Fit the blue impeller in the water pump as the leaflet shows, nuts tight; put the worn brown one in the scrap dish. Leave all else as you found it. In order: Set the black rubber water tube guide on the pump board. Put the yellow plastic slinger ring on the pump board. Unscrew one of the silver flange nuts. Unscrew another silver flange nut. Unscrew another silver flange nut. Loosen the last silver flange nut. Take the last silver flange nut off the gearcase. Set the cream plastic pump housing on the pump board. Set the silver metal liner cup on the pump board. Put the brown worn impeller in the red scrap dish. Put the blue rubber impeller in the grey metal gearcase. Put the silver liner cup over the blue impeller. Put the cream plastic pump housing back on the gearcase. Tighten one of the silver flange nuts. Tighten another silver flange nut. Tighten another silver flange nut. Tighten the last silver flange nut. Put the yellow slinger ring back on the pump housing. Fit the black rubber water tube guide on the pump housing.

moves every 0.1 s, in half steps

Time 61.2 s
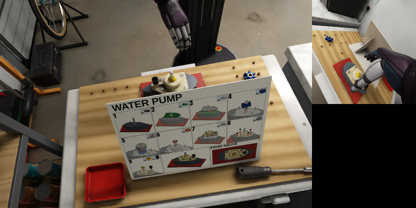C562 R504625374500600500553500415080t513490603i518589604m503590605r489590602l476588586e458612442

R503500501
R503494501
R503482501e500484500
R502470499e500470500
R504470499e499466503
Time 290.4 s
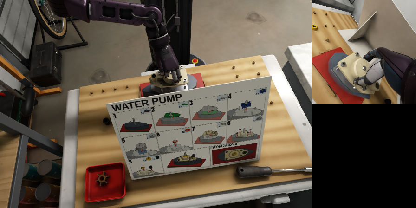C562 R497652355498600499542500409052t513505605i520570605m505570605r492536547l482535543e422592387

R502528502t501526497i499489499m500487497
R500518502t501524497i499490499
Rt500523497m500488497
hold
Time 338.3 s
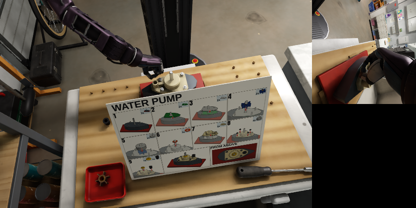C562 R481665362523590462586500552000t515533590i517541591m506537555r492535549l482534544e407599403

R497500464
R522500476t500503499i499499499m500501498
R528498496t500502499i499499499m500500501r500500501l500500501
R525498510m500500502r500499502l501499502
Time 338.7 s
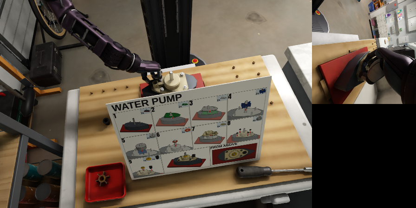C562 R482665358522590463585500552000t514533590i517541591m506538553r492536548l482535543e409599400

R529496512t501504498i500498499m500499503
R529500512t501506497i500496498m500500501
R527500514m500500499r500501499l500500499
R529500516m500500498
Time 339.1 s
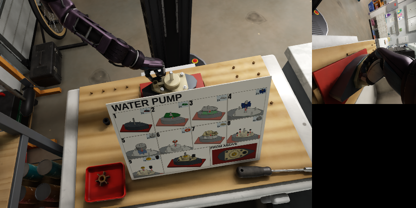C562 R485665360523590462586500552000t514531590i517540590m506537556r492535549l482534545e410598399

R527500516i501496498m500500498r500501498
R512502517m500501498l500501499
R479500514i500497498
R452500502
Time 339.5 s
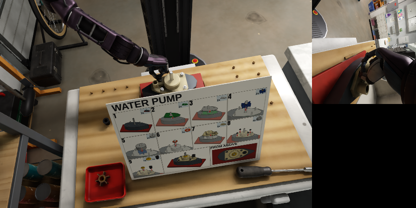C562 R487665363522590462586500552000t514533590i518541591m506538553r492536548l482535543e409599400

R446500482
R469500468
R501500464
R522500476t501503499i500498499
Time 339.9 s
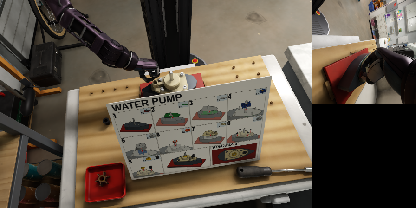C562 R480665358523590462586500552000t514533590i516541591m506538553r492536547l482535543e407599402

R526500494i501499499m500499502r500500501l500499501
R527498506t501503499m500499503r500499502l500499502
R531500511m500499503
R533500513m500500502r500499502
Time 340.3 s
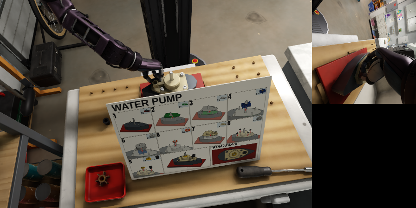C562 R484665359523590462586500552000t514532591i517541590m506537555r492535549l482534545e409599400

R527500514l501500501
R529500516t500504498m500500501
R528500518t500506498i500498499
R510502519t500510496i500496498m500500499r499501499l500500499
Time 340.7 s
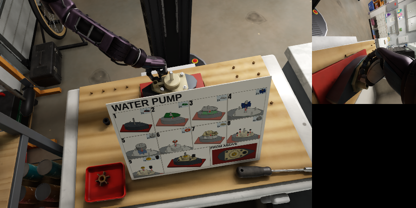C562 R487665361522590462586500551001t515525592i517540590m506537557r492535550l482534546e410599399

R484504519t500513495m500500498r499501498
R460502501t500508497i500498499l500500498
R448500482t501507497m500500498r500501498l500501498
R467500467m500501498
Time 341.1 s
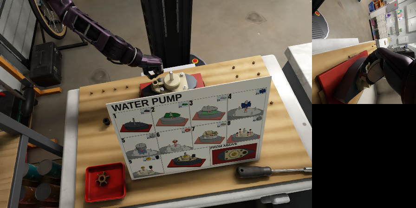C562 R481665362523590462586500552000t514533590i517541591m506537555r491536548l482534544e406600403

R499500464e514492479
R522500476t500503499i500499499m500501500
R528500496m500499502r500499501l500499502
R525500510m500499503r500499502
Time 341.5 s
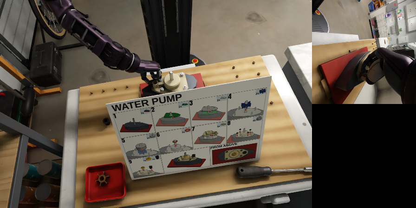C562 R481665357523590462586500552000t514532591i517540591m506538554r491536548l482535543e409599400

R531500513t500503498l501499502
R531500511i500500499m500500502r500499502
R529500512l501500501
R529498514l500500501
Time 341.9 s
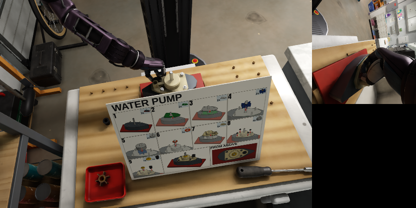C562 R485665360523590462586500552000t515531590i517541590m506537557r492535550l482534545e410599399

R527498516t500504499i500499500
R510502519t500510497i501497499
R483502517m500500498r500501498l500500499
R456502502l500501498
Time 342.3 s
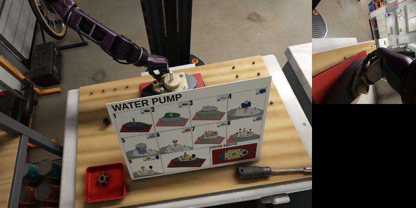C562 R487665363522590462586500552000t515533590i518541591m506537557r492535550l482534546e409599400

R446500482m500500498
R467500467t501506498i499496498m500500498r500501498l500501498
R499500464
R522500476t500502499i498499499m500501498
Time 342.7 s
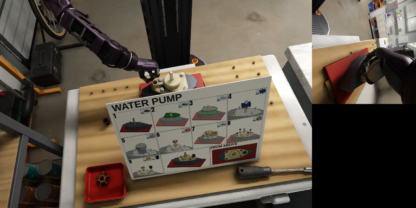C562 R480665358523590462586500552000t515534591i517541591m506537554r492536548l481535543e407599402

R528498496m500500501r500500501l501499501
R527498508i500500499m500500502r500499502l501499502
R531498511m500499503
R531500511r500499502e507492487
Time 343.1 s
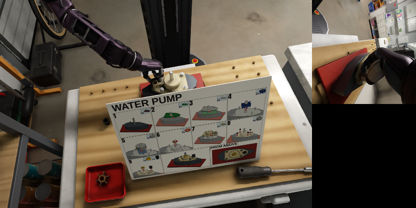C562 R484665359523590462586500552000t514532590i517541590m506537555r492535549l482534545e409599400

R529500512m500500502l500500501
R529500514t500503499
R527500516t500506498i501498499
R510502519t500510496i501496498m500500499r500501499l500500499
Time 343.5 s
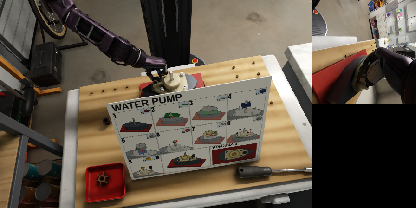C562 R487665361522590462586500551000t516526592i517541590m506537557r492535550l482534546e410598399

R485502517m500500498r500501498
R458502504t500507497i499498499l500501498
R450500484m500500498r500501498
R462500477i498497499m500500498
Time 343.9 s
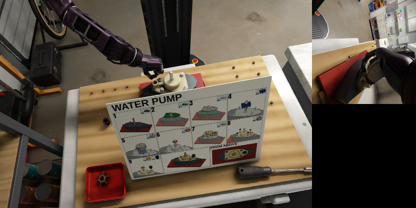C562 R482665362523590462586500552000t514533590i518541590m506537555r492536548l482535544e407599403

R483500483l500500499
R495498492t501502499i500498499
Ri500499499m500500501r500499501l501499501
Rm500500502r500499502l501499502
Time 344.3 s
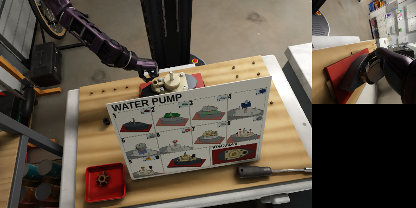C562 R479665359523590462586500552000t514533590i517542591m506537554r492536548l482534544e406599403

Rm500500503
R502500502r500499502l500500502
R504500500l500500501
R513500489m500500501
R522500480
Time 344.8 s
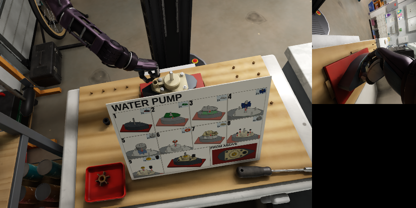C562 R480665358523590462586500552000t515533590i517542591m506537557r492535550l482534546e407599403

R527500488
R526500502
R527500512
R529500514t500503499
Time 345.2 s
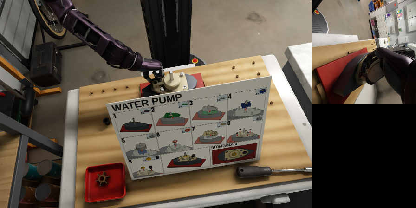C562 R484665359523590462586500552000t515532590i517541590m506537557r492535550l482534546e409599399

R527500512i499500500
R529500514t500503499
R529498516
R522502518t500507497i501498499
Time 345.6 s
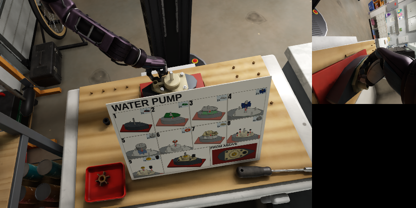C562 R487665361522590462586500551001t515525592i516541590m506537557r492535550l482534546e410598399

R498504518t500511496i501497499m500500499r499501499
R473504512t500512496m500500498l500500499
R451500492r500501498l500501498
R454498474t501506498m500500498r500501498
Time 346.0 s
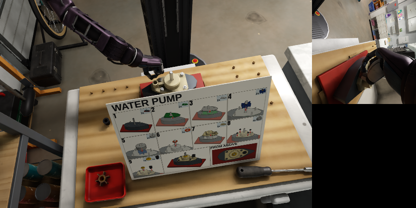C562 R482665362523590462586500552000t514533590i518541591m506537555r492535549l482534544e407599403

R481500463i499496498m500500498r500501498
R511500467l500500499
R527500486t501502499i500499499
R526498504m500500501r500499501l500499501
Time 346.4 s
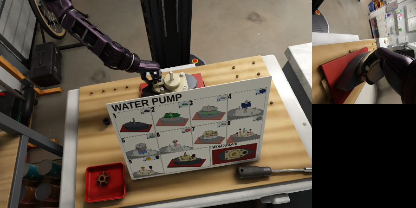C562 R481665357523590462586500552000t514532590i517540591m506537553r491536548l482535543e409599400

R529500510m500500502r500499502l501499502
R531502511m500500503
R527502512r500499502
R529500514t501505498l500500501
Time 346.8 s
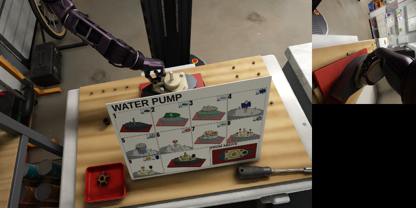C562 R485665360523590462586500552000t514531590i517540590m506537556r492535550l482534545e409599399

R532500517t501507497i500499499m500500499r500500499l500501500
R524500520t500508497i500497498m500500498l500501499
R498504520t500512496r500500498l500501498
R473504514t500514495i500497499m500500498r500501498
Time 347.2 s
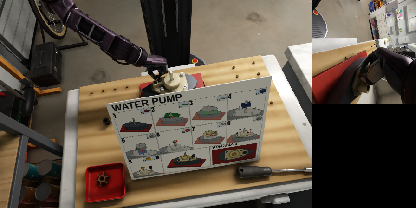C562 R486665363523590462586500552000t515531591i517540590m506537555r492535549l482535544e409599399

R453502492i500498500m500501498l500500498
R454500474i500497499
R481500463t501507497r500501499
R511500467
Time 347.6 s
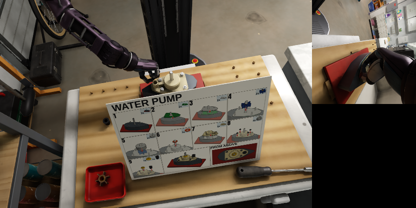C562 R480666358523590462586500552000t514533591i516541591m506538553r492536547l482535543e407600403

R527498486t501504498i500499499
R526498504t501503498m500499502r500499501l501500501
R529500512t502507497i501497498r500499502l501500502
R533502513m500500501r500500501l500500501e507494487
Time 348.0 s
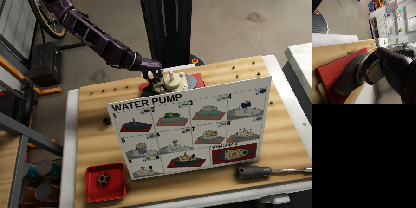C562 R484665359523590462586500552000t514532590i517540590m506537554r492535548l482535544e409600400

R531502511t501507497m500501499r500500499e509494487
R529500514l500500499e507494491
R527502516r500500499
R524502520i500497498
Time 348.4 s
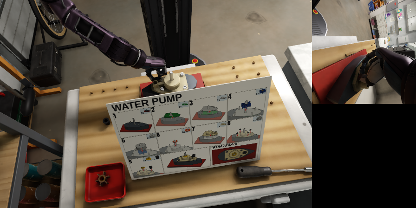C562 R486665361523590462586500551000t514526592i517538589m506538553r492536547l482535543e410598399

R500504520m500500499l500501500
R475504516
R460504497
R458500474t502509496i499499500
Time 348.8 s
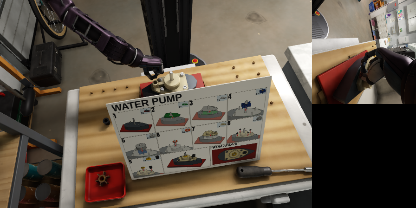C562 R482665362523590462586500552000t513532591i519539590m506538552r492536547l481535543e407599402

R481500463
R507500467
R525498486t501504498i499499499m500500501l501499500
R526500504t502503498m500499503r500500502l501499501
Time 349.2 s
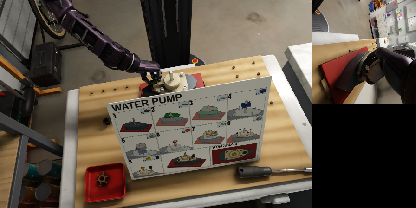C562 R481665357523590462586500552000t513532591i517540591m506538553r492536547l482535543e409599400

R529500512t502506497i500497498
R533500513m500500501r500500501
R533500511m500501499r500500499
R529502512t502507497l500501499
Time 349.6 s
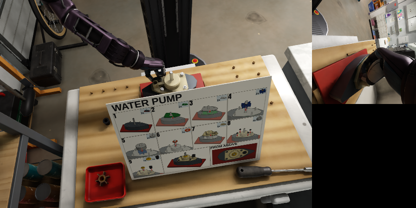C562 R485665360523590462586500552000t514531590i517540590m506538554r492536548l482534544e409599399

R529502512m500500499r499500498
R524502518i501497498m500500499
R500504520
R475504514t500512496
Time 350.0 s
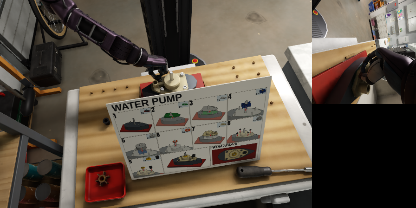C562 R487666363522590462586500552000t514532591i517540590m506538553r491536547l482535543e409599399

R451500492t501508497i500497499
R453498472i500497498
R481500463r500501500
R511500469e518492472
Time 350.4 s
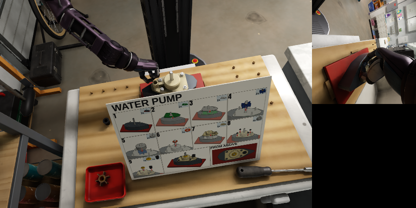C562 R480666358523590462586500552000t514534591i518541591m506538553r491536547l482535543e407600403

R527500486t501503498i499498499m500500501r500500501
R526498502i499499499m500499502r500499502l500499501
R527500512t501506497i500496498l500499502
R531500511r501500500l500499501
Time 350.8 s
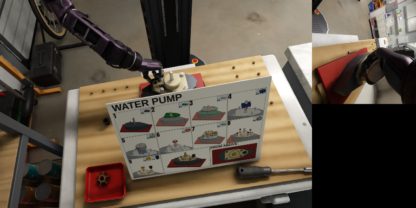C562 R484665359523590462586500552000t514533590i517541590m506537555r491535549l482534544e409598399

R531502511m500500499r500501499l500500499
R529502514m500501498r500501498
R527502516
R524502520i500497498
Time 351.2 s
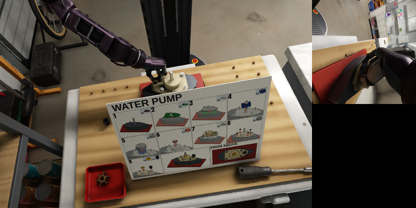C562 R486665361523590462586500551000t514526592i517538589m506538553r491536547l481535543e410598399

R500504522
R475504518
R462504501l500501500
R460500479i500499500
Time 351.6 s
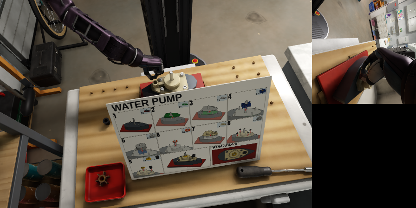C562 R482665362523590462586500552000t513531592i517539590m506538553r491536547l481535543e407599402

R470500478
R485500487l501500500
R498500496t502505498i500499500
Rt502504498i500499499m500499502r500499502l501499501
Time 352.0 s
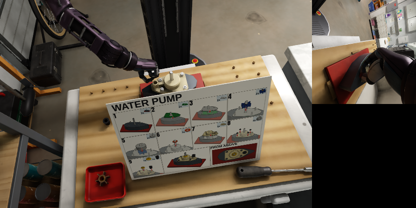C562 R479666359523590462586500552000t513532591i516541591m506538553r491536547l482535543e407599403

Rt502504498m500499503l501499502
Rr500499503l500499503
Rm499500502l500499502
R507498493
